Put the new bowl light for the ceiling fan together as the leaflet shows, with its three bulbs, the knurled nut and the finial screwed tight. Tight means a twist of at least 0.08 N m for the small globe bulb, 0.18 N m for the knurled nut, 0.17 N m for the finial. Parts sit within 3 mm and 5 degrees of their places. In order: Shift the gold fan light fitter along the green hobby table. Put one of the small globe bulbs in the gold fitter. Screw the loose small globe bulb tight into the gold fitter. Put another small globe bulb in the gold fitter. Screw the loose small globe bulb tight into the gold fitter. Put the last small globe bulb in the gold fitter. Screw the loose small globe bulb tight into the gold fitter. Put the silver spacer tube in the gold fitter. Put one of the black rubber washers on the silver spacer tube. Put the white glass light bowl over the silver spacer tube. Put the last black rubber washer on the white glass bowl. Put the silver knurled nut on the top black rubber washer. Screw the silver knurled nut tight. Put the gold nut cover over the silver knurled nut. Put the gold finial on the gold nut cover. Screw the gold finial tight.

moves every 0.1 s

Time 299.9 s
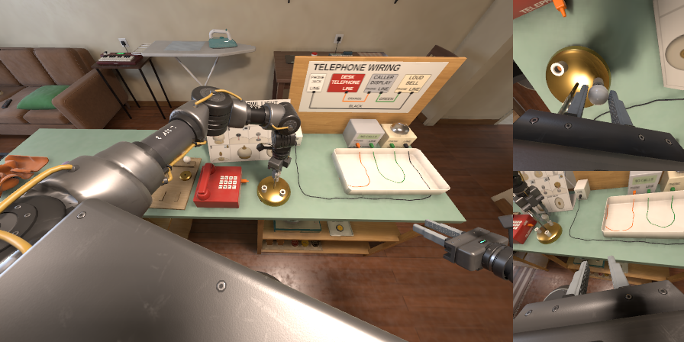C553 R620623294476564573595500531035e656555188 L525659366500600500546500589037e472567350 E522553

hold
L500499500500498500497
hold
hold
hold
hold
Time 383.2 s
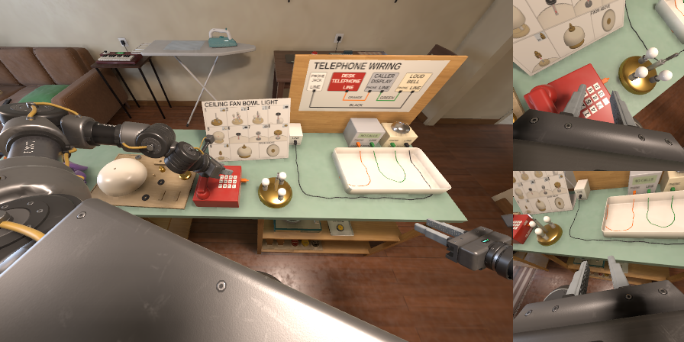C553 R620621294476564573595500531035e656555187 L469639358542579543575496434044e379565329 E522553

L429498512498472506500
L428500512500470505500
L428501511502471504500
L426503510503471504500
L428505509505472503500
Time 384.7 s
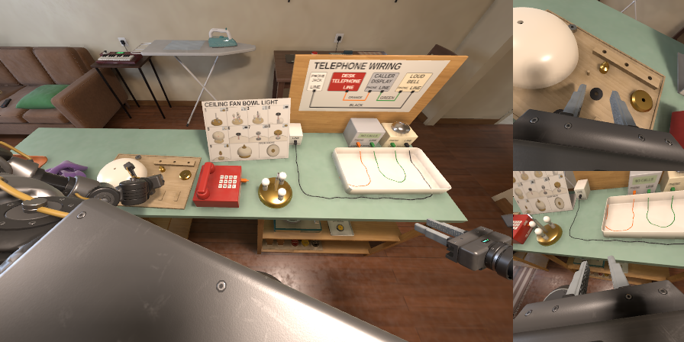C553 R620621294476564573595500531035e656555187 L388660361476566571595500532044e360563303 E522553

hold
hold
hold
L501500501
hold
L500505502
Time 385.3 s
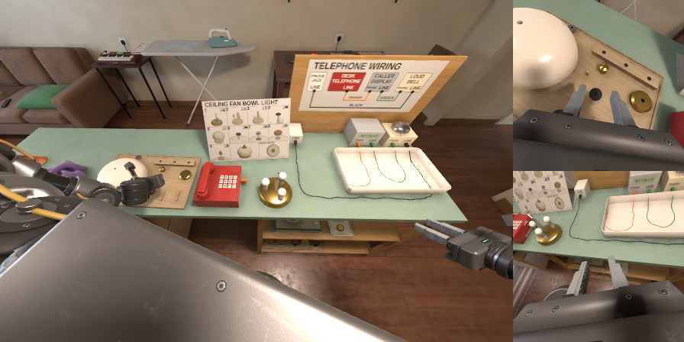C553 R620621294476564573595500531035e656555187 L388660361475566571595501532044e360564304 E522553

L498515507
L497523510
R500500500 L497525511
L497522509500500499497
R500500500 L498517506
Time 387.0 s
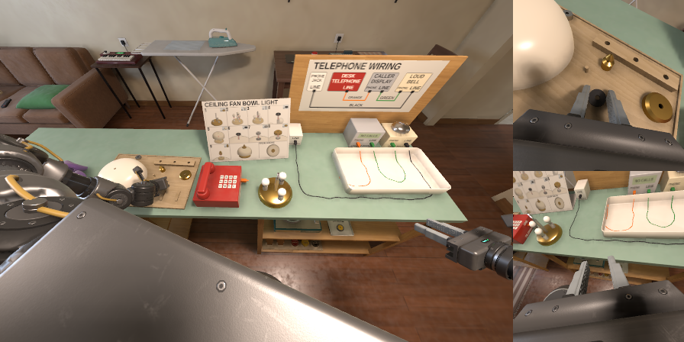C553 R620621294476564573595500531035e656555187 L386673367476565572595500532031e365571311 E522553

hold
L500500500500500500497
hold
L500499501
L501490502499501500500
L504477505499502500500
L512464509498505500500
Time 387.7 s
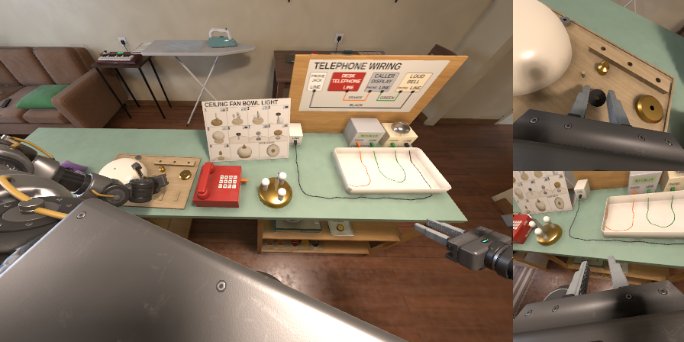C553 R620621294476564573595500531035e656555187 L387669368477566571595500531031e364568309 E522553

L522457511496507500500
L535456510495510500500
R500500500 L545459508495512500500
L553467505495514500500
L558472503495515500500
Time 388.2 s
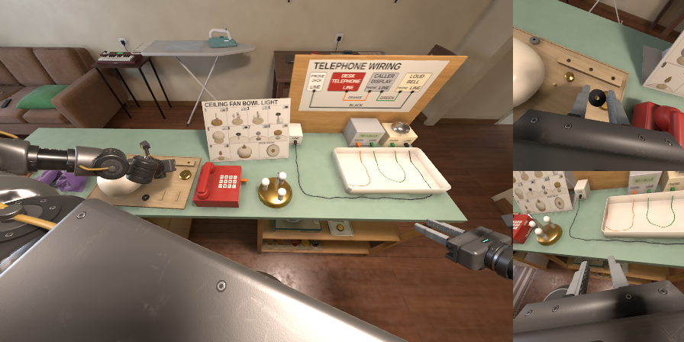C553 R620621294476564573595500531035e656555187 L408647372491572569599502511031e360559305 E522553

L561479500495517500500
L564483498495518499500
L564487496496518499500
L565489494497518499500
L566491492498519499500
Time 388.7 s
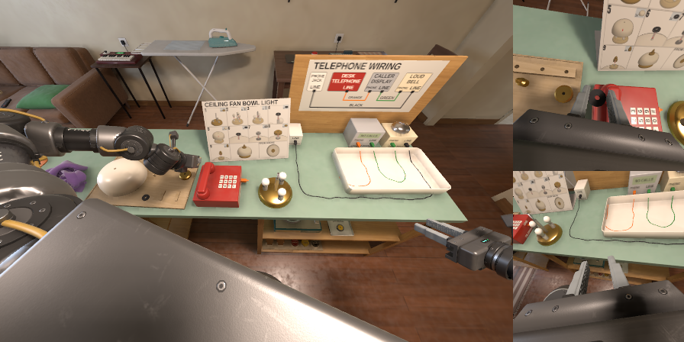C553 R620621294476564573595500531035e656555187 L440639370513576564598501479031e368561318 E522553

L566493491499520498500e528504531
L565494490500520498500e528505529
L565494489501519498500e530508529
R500500499 L565496486502519497500e532510526
R500500500 L565496485502518497500e534512526
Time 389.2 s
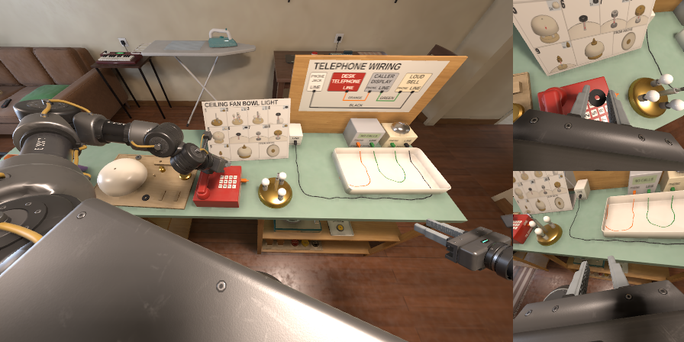C553 R620621294476564573595500531035e656554187 L473637364536574556585498448031e384565333 E522553

L563496484503517497500e535514523
L562496483504516497500e537515521
L563497481504515497500e540516522
L561496479504513497500e544516520
L555495479504511497500e544513516
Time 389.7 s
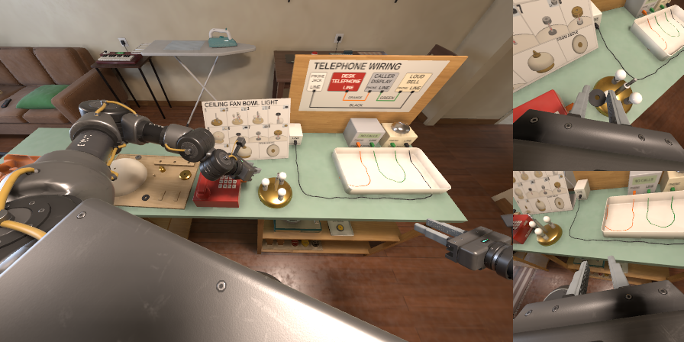C553 R620621294476564573595500531035e656555187 L505635355553569550569499428031e404572344 E522553

L549494478504509497500e542509515
L535494482502506498500e534504511
L523494486501504499500e526502507
L512495491501502499500e514500504
L505498495
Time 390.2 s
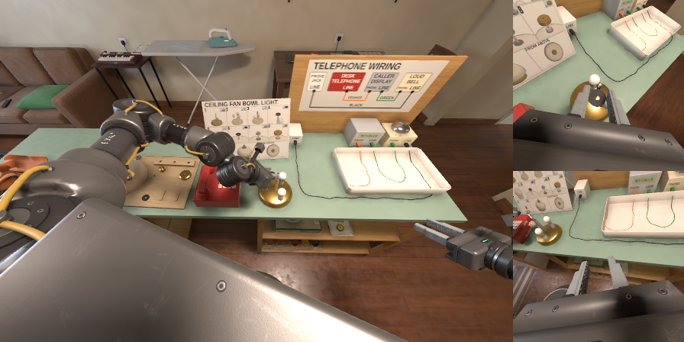C553 R620622294476564573595500531035e656555187 L518633348559566547563500422031e420575350 E522553

L502499498
hold
hold
hold
hold
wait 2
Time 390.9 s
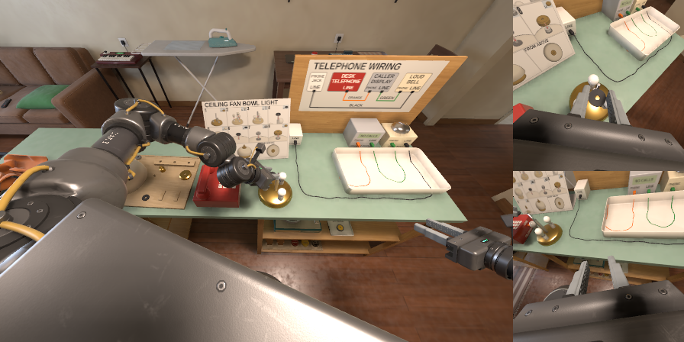C553 R620622294476564573595500531035e656555187 L519633348559566547563500422031e421574350 E522553

L508502506
L516503512
L518504514
L513505511
L507505505
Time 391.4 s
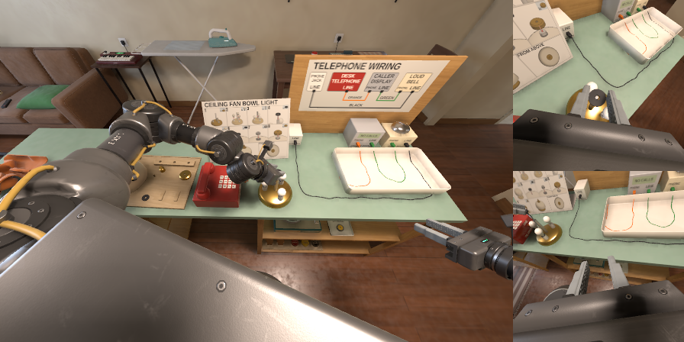C553 R620622294476564573595500531035e655555187 L525635353559566547563500422031e425576350 E522553

L502504502
L500503500
L499504500
L499504500
L500504500
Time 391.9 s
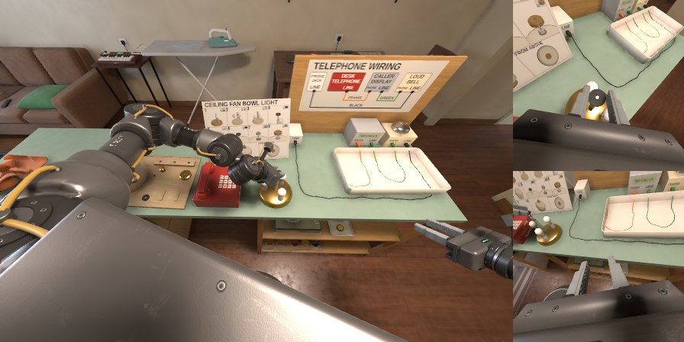C553 R620622294476564573595500531035e656555187 L525637353559566547563500422031e425578350 E522553

hold
hold
hold
hold
L500511500
L499522500
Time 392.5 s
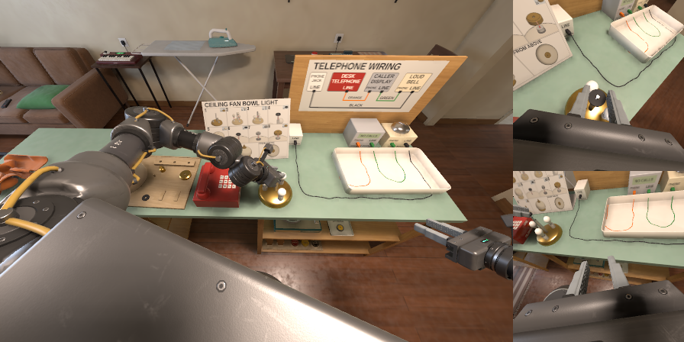C553 R620622294476564573595500531035e656555188 L525640353559566547563500422031e424580349 E522553

L499524500
L499517501
L499508500
hold
hold
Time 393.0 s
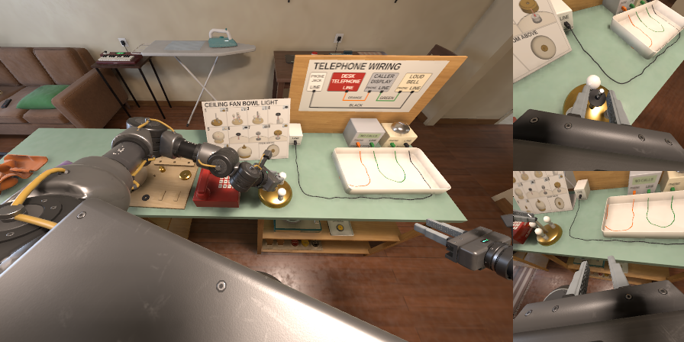C553 R620622294476564573595500531035e656555188 L525645353559565547563500422031e422587346 E522553

hold
hold
hold
L500500500500500500514
hold
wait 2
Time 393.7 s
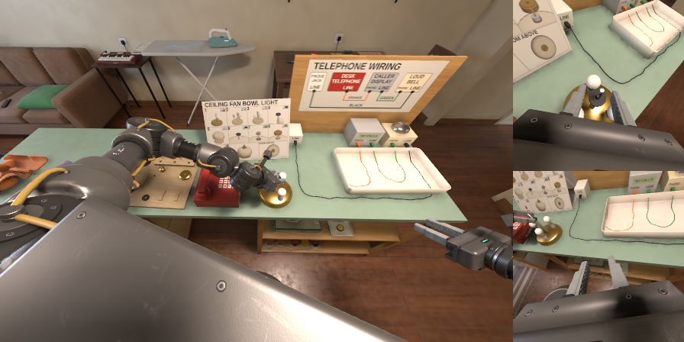C553 R620622294476564573595500531035e656555187 L525646353559565547563500422045e422587346 E522553

hold
hold
R500500499
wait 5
L499500499
hold
hold
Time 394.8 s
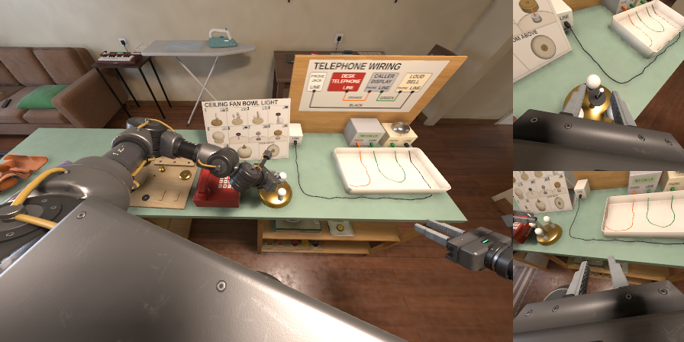C553 R620622294476564573595500531035e656555187 L525646353559565547563500422045e422587346 E522553

hold
L495491496
L490480493
L489468498500497500500e503470512
L493461506500493500500e521455519
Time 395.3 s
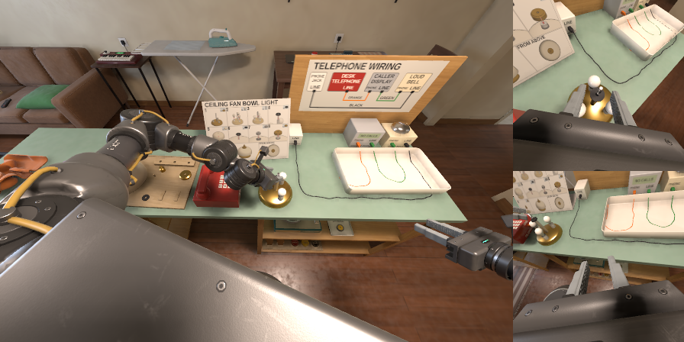C553 R620621294476564573595500531035e656555187 L522636351558565549564500423045e421581348 E522553

L500459518501490500500e536448520
R501500501 L506465525501489500500e539452517
L506474523501491500500e531464510
L504481516500494500500e520474506
L501490509e509486503
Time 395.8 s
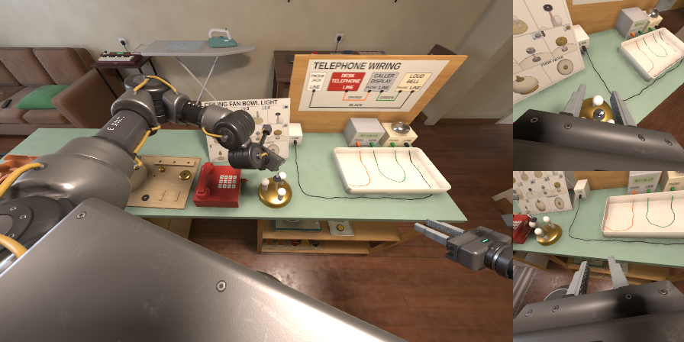C553 R620621294476564573595500531035e655555187 L523622360552564557574500433045e434562355 E522553

L499496504
hold
hold
hold
R500500499 L501500500
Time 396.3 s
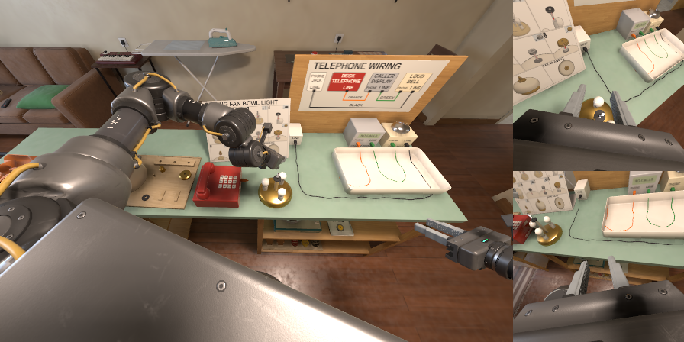C553 R620621294476564573595500531035e656555187 L523622361551564557574500433045e435560355 E522553

L500500500
B500500503
B500500508
R500500501 B500500516
B500500523
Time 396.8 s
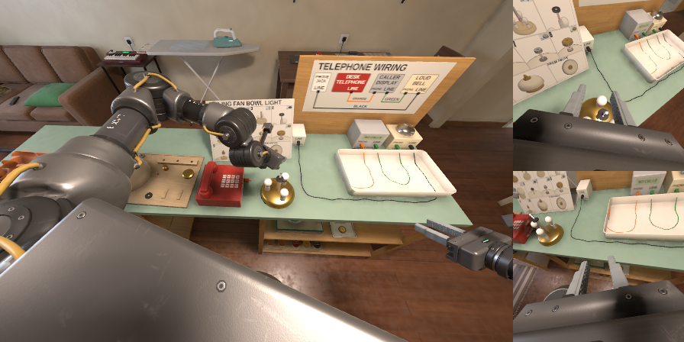C553 R620621294476564573595500531035e655555186 L523622361551564557574500433045e436560355 E522553

L498500500 B500500529
R499500501 B500500535
B500500542
R499500500 B500500548
B500500553
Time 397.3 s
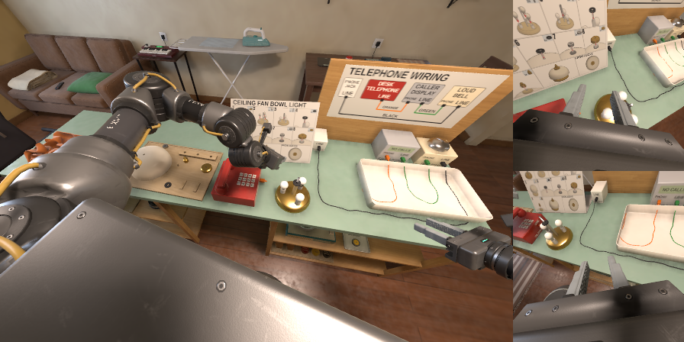C553 R620621294476564573595500531035e655555184 L523622361551564557574500433045e438560356 E522553

L499500501 B500500559
R499499501 B500500563
B500500568
B500500572
R499500500 B500500575
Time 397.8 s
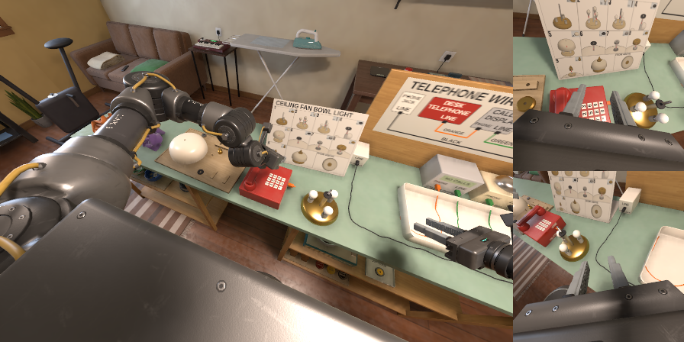C553 R620621294476564573595500531035e655555184 L523622361551564557574500433045e438560356 E522553

B500500579
B500500584
L498500500 B500500585
B500500588
B500500588
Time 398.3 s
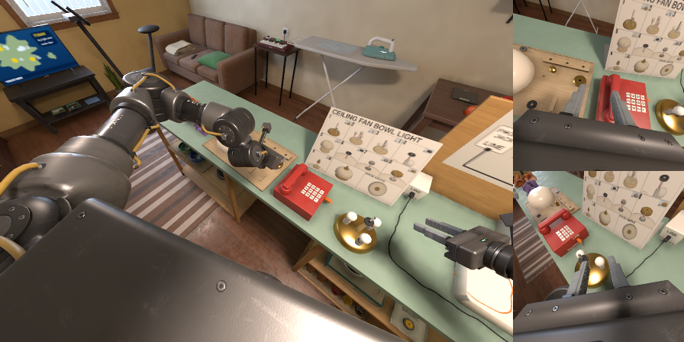C553 R620621294476564573595500531035e655555183 L523622361551564557574500433045e438560356 E522553

R500500500 B500500590
B500500592
B500500590
B500500590
B500500589
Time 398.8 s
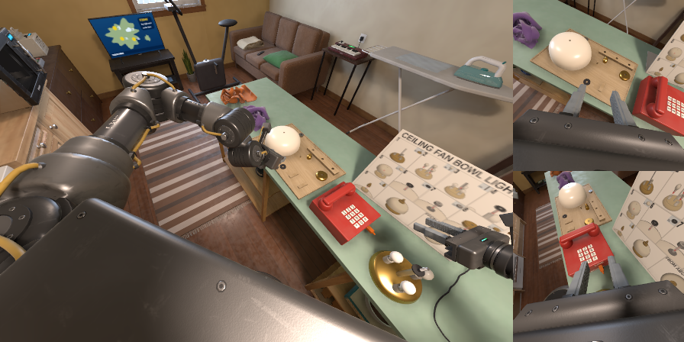C553 R620622294476564573595500531035e655555183 L523622361551564557574500433045e439560357 E522553

B500500589
B500500585
B500500583
B500500580
B500500576
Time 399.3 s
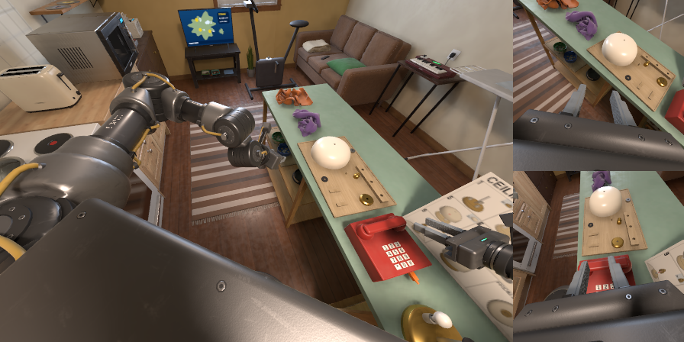C553 R620621295476564573595500531035e655555184 L523622361551564557574500433045e438560356 E522553

B500500572
L501499499 B500500569
B500500564
B500500560
B500500553
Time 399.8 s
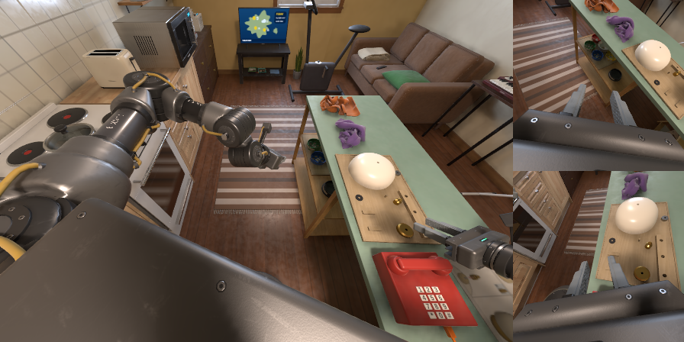C553 R620621295476564573595500531035e656555188 L523622361551564557574500433045e435560355 E522553

R500499499 L500500500 B500500547
B500500543
B500501537
R500500499 B500501530
L501500500 B500501523
